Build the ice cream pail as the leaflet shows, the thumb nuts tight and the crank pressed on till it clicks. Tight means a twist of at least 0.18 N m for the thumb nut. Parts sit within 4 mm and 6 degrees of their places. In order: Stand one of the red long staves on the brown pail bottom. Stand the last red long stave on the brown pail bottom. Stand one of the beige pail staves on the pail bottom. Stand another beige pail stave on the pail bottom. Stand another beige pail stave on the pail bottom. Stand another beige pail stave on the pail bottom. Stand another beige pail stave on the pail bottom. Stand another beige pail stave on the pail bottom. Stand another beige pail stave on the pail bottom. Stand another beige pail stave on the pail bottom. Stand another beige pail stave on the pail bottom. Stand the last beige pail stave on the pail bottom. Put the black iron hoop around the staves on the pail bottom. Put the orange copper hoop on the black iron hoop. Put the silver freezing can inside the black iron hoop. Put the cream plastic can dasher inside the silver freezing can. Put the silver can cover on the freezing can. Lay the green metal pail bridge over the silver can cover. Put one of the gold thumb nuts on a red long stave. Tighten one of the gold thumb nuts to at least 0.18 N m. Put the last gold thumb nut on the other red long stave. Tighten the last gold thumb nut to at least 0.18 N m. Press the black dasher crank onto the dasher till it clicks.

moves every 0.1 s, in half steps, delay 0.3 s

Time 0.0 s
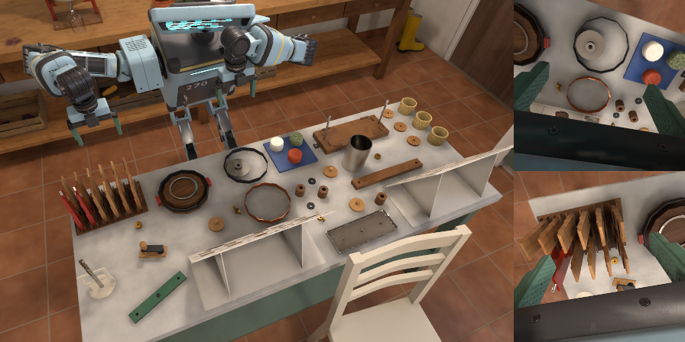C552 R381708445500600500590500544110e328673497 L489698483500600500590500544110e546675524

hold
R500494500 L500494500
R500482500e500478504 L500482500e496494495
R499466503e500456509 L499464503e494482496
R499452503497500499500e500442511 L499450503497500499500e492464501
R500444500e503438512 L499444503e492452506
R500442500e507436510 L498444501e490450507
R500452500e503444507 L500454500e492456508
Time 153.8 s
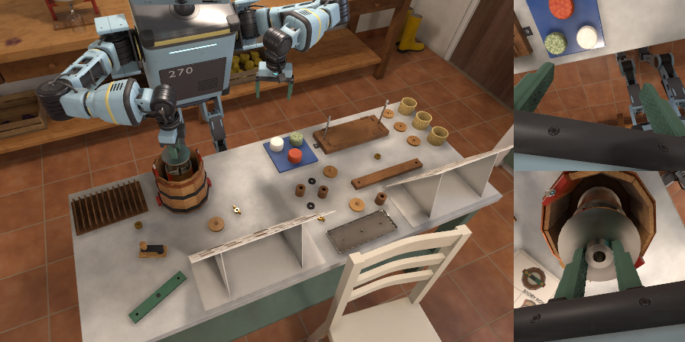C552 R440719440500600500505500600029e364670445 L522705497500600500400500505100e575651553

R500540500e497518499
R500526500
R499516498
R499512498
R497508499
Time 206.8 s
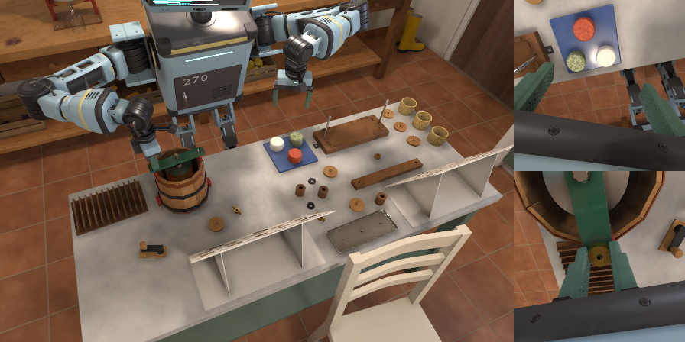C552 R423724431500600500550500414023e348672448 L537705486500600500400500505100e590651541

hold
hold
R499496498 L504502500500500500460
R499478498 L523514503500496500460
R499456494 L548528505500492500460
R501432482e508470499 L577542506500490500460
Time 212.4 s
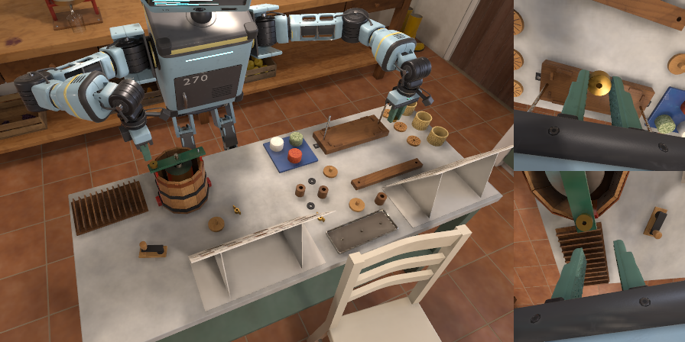C552 R422704425500600500550500413033e350665448 L635720490500600500410500456025e597667557

hold
hold
B499498500
B497491500
L497498499 B493483500
B490476499
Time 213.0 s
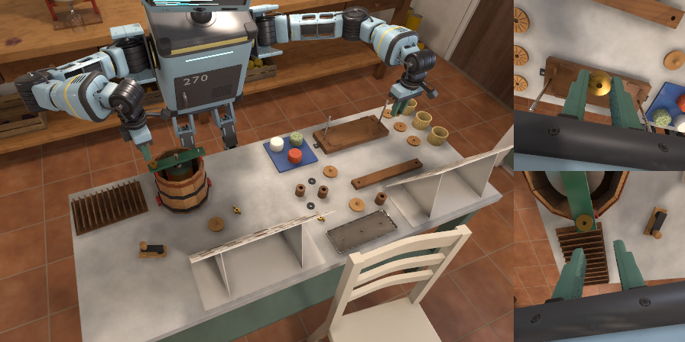C552 R422704425500600500550500413033e350665448 L636715490500600500410500456025e596665556

B488472499
B489472499
B491477500
B494484500
B497493500
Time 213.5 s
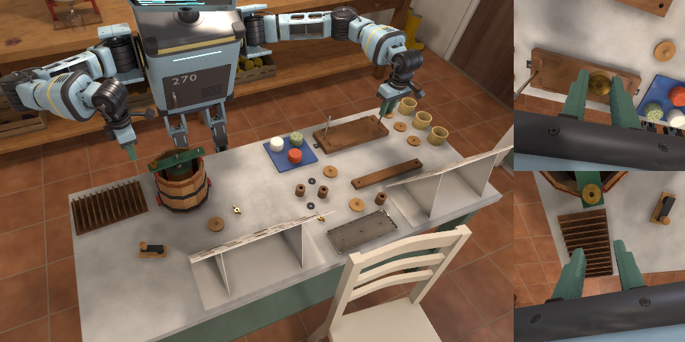C552 R410704425500600500549500413033e340665448 L623715489500600500410500456025e586665556

hold
hold
hold
hold
hold
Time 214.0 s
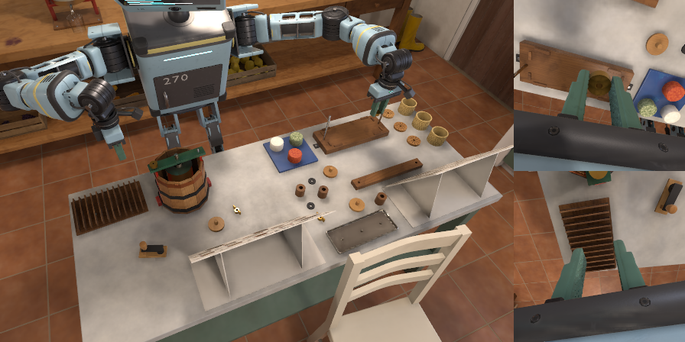C552 R404704425500600500549500413033e331665448 L617715489500600500410500456025e578665556

L474500492500498500500
L447504484500494500500
L417504480500492500500
L396502476500490500500
L389502477500490500500
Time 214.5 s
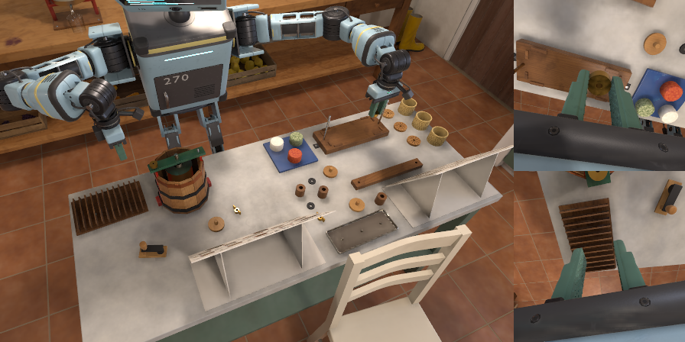C552 R404704425500600500549500413033e332665448 L614715488500600500411500455025e578665556

L392502478501490502500e501492502
L394500477501490502500e498488490
L395498474501490502500e498488481
L393500475501490502500e498488475
L391500476501488502500e495486469
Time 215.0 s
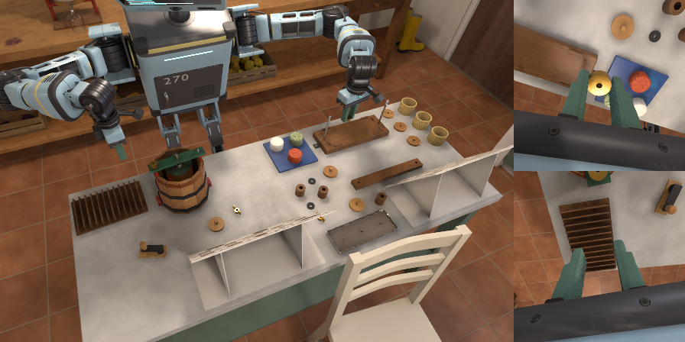C552 R404704425500600500549500413033e332665448 L586716482501600500415501447025e578665559

L392500473498488501500e492482458
L391498471500490500500e486480447
L389496470501490502500e483476442
L388498468501490502500e477474433
L389496466498490501500
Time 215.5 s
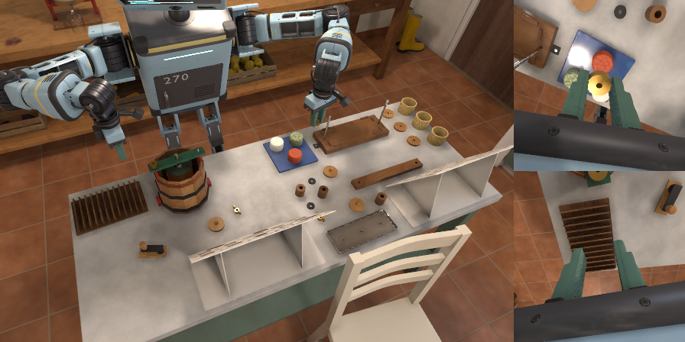C552 R404704425500600500549500413033e332664448 L557716475501600500421500439025e577661551

L392500467500490500500
L392498469501490502500
L391496471501490502500
L389498472498488501500e447474425
L388500473498488501500
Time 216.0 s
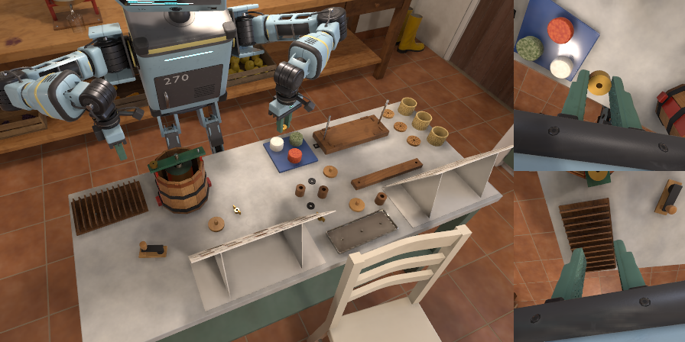C552 R404704425500600500549500413033e332665448 L527715467501600501427501432025e570655533

L389500472500490500500
L389506472501490502500
L390502469498490501500
L391500471500490500500e420486437
L392498473500490500500
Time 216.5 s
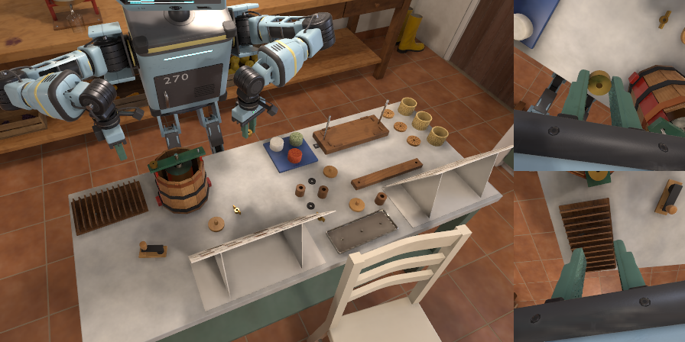C552 R404704425500600500549500413033e332664448 L497715459500600501434501425025e555649512

L394498477498490501500
L404500476498492501500
L421498478500492500500
L443498486501494502500
L464500494
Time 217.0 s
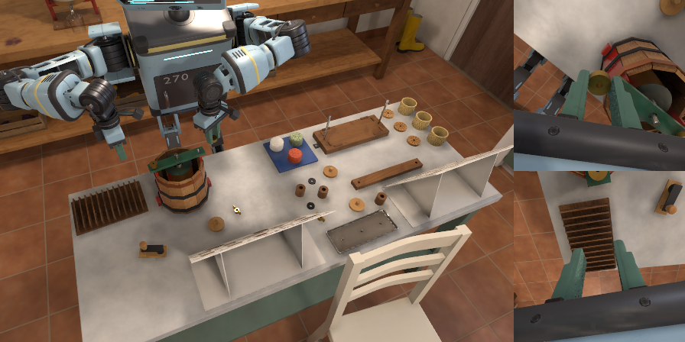C552 R404704425500600500549500413033e332664448 L468715452500600500442500419025e533647495

L486500497498498501500
L497500499
L500500500
hold
L500502500
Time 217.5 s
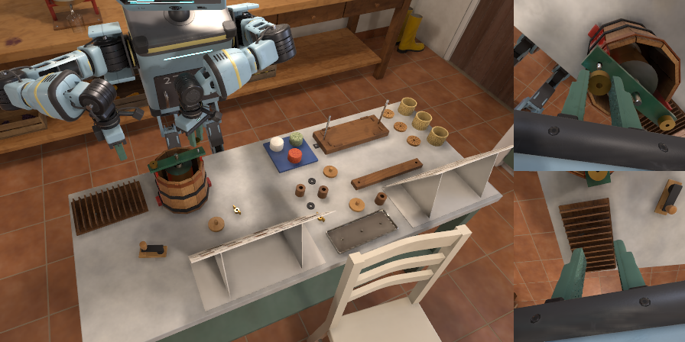C552 R404704425500600500549500413033e332664448 L457715449500600500445500416025e521647489

L501514502
L501528502
L501530502
L500522500
L500510500
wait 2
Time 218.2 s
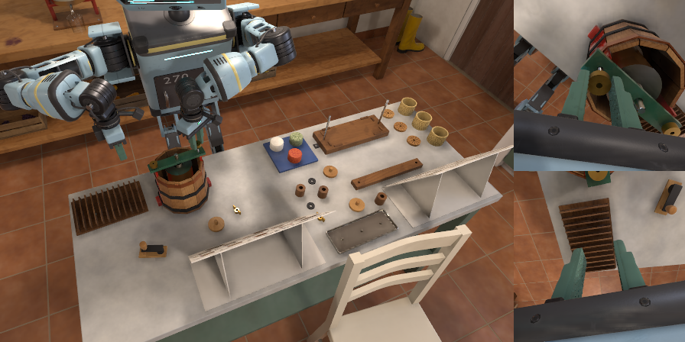C552 R404704425500600500549500413033e332664448 L457720449500600500445500416025e522650489

hold
L499502498
L499506498
L500512500
L502514499
L502510499
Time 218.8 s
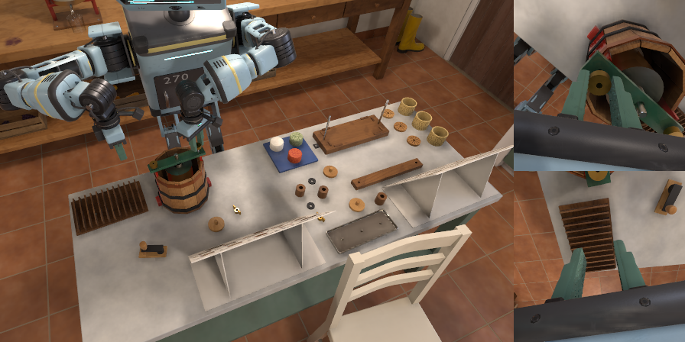C552 R404704425500600500549500413033e332664448 L457721449500600500445500416025e522650488

L500504500
hold
hold
L500502500500546500500
L500500500500594500500
L500500500500612500500
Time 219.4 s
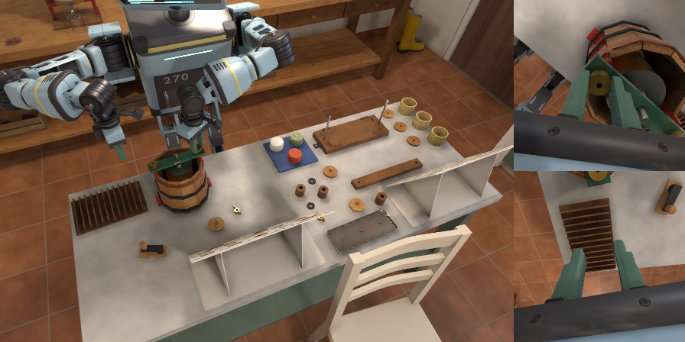C552 R404704425500600500549500413033e332664448 L457724449500600500445500416025e522651488

L498500501500612500500e505518496
L499500503500610500500
L499500503500612500500
L500500500500612500500
L500498500500612500500
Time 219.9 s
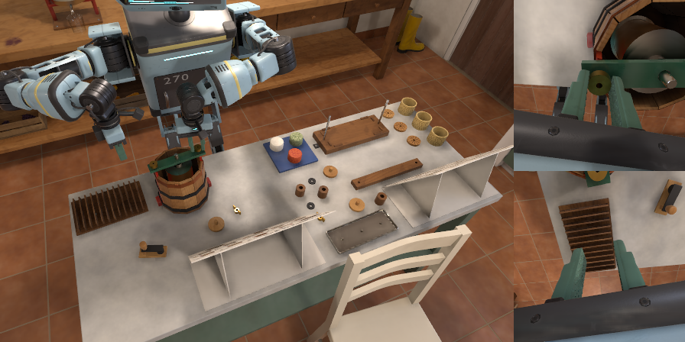C552 R404704425500600500549500413033e332664448 L457724449500600500401500487025e523656487

L501498502500612500500e504510498
L501500502500612500500
L503500501500612500500
L503500501500612500500
L501500502500612500500
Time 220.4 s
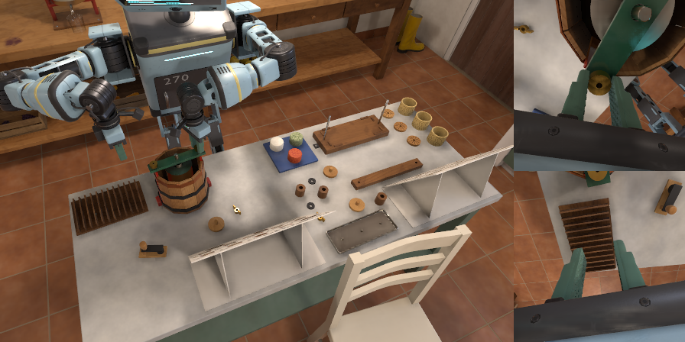C552 R404704425500600500549500413033e332665448 L457724449500600500439500579025e524660486

L500500500500612500500
L500500500500612500500e499508498
L500500500500612500500
L502500499500612500500
L502500499500612500500
